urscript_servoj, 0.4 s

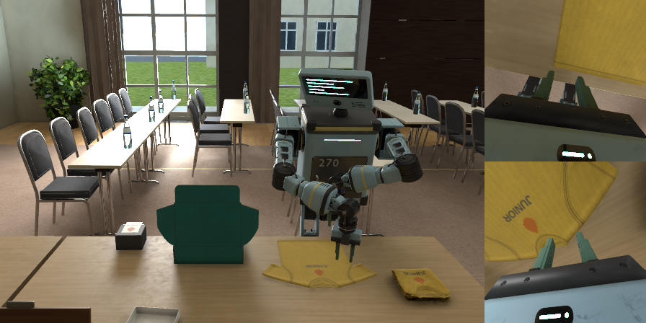R joints 88 12 -93 67 79 -79 -105, 534 -60 102, 0 -1 -100, 32 95 -1, 42. L joints 98 0 -115 119 73 -71 123, 218 -29 102, -1 1 -100, 1 -100 -1, 42. Torso joints 497. Base. Camera 2015 -467 941, -96 0 -29, 0 100 1
servoj([1.5371, 0.2081, -1.6231, 1.1627, 1.3803, -1.3849, -1.8332]) # right
rq_move(157) # right
servoj([1.7044, 0.0034, -2.0069, 2.0802, 1.2822, -1.2390, 2.1530]) # left
rq_move(157) # left
set_torso([0.497])
set_base([0.000, 0.000, 0.0000])

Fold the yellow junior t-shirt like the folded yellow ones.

servoj([1.4722, 0.1132, -1.6412, 0.9189, 1.3686, -1.3032, -2.2399]) # right
servoj([1.5982, -0.1091, -2.0722, 1.9215, 1.2123, -1.2004, 2.1557]) # left
